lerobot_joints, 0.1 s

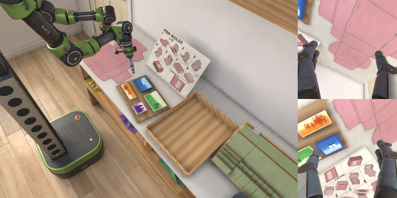R joints -10 13 79 -28 -102 -56, 557 -173 185, 20 13 -97, 39 90 20, 126, tips 0 -75 146, 12 74 147, -12 74 147. L joints -23 19 71 -24 -106 -43, 556 57 184, 20 -13 -97, -40 89 -20, 126, tips 0 75 145, 12 -74 147, -12 -74 147. Torso joints 838. Base. Camera 47 -1007 1089, 38 47 -80, 81 -59 4
{"right_j1.pos": -10.1, "right_j2.pos": 12.9, "right_j3.pos": 79.2, "right_j4.pos": -27.5, "right_j5.pos": -102.0, "right_j6.pos": -56.5, "right_grip.pos": 100, "right_thumb_x.pos": 0.0, "right_thumb_y.pos": -74.9, "right_thumb_z.pos": 145.6, "right_index_x.pos": 11.5, "right_index_y.pos": 73.6, "right_index_z.pos": 146.7, "right_middle_x.pos": -11.5, "right_middle_y.pos": 73.7, "right_middle_z.pos": 146.7, "left_j1.pos": -23.4, "left_j2.pos": 18.7, "left_j3.pos": 70.8, "left_j4.pos": -24.1, "left_j5.pos": -105.9, "left_j6.pos": -42.6, "left_grip.pos": 100, "left_thumb_x.pos": 0.0, "left_thumb_y.pos": 75.2, "left_thumb_z.pos": 145.4, "left_index_x.pos": 11.5, "left_index_y.pos": -74.1, "left_index_z.pos": 146.5, "left_middle_x.pos": -11.5, "left_middle_y.pos": -74.1, "left_middle_z.pos": 146.5, "t1.pos": 837.7, "forward.pos": 0.0, "left.pos": 0.0, "turn_left.pos": 0.0}

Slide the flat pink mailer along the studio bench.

{"right_j1.pos": -10.0, "right_j2.pos": 12.7, "right_j3.pos": 79.4, "right_j4.pos": -27.5, "right_j5.pos": -102.0, "right_j6.pos": -56.6, "right_grip.pos": 100, "right_thumb_x.pos": 0.0, "right_thumb_y.pos": -74.8, "right_thumb_z.pos": 145.6, "right_index_x.pos": 11.5, "right_index_y.pos": 73.6, "right_index_z.pos": 146.8, "right_middle_x.pos": -11.5, "right_middle_y.pos": 73.6, "right_middle_z.pos": 146.8, "left_j1.pos": -23.5, "left_j2.pos": 18.7, "left_j3.pos": 70.9, "left_j4.pos": -24.2, "left_j5.pos": -106.0, "left_j6.pos": -42.6, "left_grip.pos": 100, "left_thumb_x.pos": 0.0, "left_thumb_y.pos": 75.2, "left_thumb_z.pos": 145.4, "left_index_x.pos": 11.5, "left_index_y.pos": -74.1, "left_index_z.pos": 146.5, "left_middle_x.pos": -11.5, "left_middle_y.pos": -74.1, "left_middle_z.pos": 146.5, "t1.pos": 837.7, "forward.pos": 1.5, "left.pos": 53.6, "turn_left.pos": 0.8}
